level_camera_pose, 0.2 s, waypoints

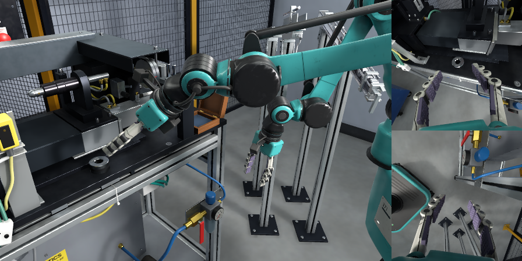R 201 623 862, -19 98 9, -56 -18 81, 60. L -171 348 617, -70 67 26, 35 0 94, 76. Camera 1349, 0 47 89, 100 0 0
R550656465481598509444482581060 L457587404430567526535500594076

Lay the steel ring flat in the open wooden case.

R550656466 L450595407
